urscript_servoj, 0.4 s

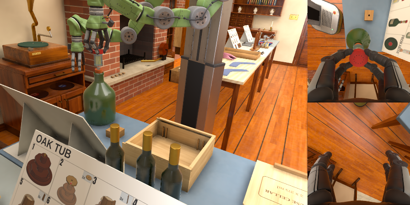R joints 28 39 -17 86 128 137 44, 527 -435 935, 0 1 -100, 56 83 1, 126, tips 18 -74 147, 18 74 147, -18 74 147, -18 -74 147. L joints -25 38 38 40 113 156 -25, 598 -39 1113, 0 0 -100, 95 31 0, 24, tips 19 20 146, 18 -21 146, -18 -21 145, -18 20 145. Torso joints 818. Base. Camera 1094 922 1336, -61 -69 -40, -76 64 6
servoj([0.4929, 0.6793, -0.3047, 1.5046, 2.2399, 2.3978, 0.7627]) # right
rq_move(0) # right
set_thumb([0.018, -0.074, 0.147]) # right
set_index([0.018, 0.074, 0.147]) # right
set_middle([-0.018, 0.074, 0.147]) # right
set_ring([-0.018, -0.074, 0.147]) # right
servoj([-0.4308, 0.6636, 0.6565, 0.7060, 1.9649, 2.7258, -0.4322]) # left
rq_move(206) # left
set_thumb([0.019, 0.020, 0.146]) # left
set_index([0.018, -0.021, 0.146]) # left
set_middle([-0.018, -0.021, 0.145]) # left
set_ring([-0.018, 0.020, 0.145]) # left
set_torso([0.818])
set_base([0.000, 0.000, 0.0000])

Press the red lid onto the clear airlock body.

servoj([0.4927, 0.6788, -0.3045, 1.5056, 2.2392, 2.3983, 0.7624]) # right
servoj([-0.4294, 0.6512, 0.6726, 0.7036, 1.9570, 2.7340, -0.4417]) # left
rq_move(235) # left
set_thumb([0.017, -0.005, 0.134]) # left
set_index([0.022, 0.016, 0.126]) # left
set_middle([-0.014, 0.015, 0.127]) # left
set_ring([-0.014, -0.016, 0.125]) # left
set_base([0.000, 0.000, -0.0001])
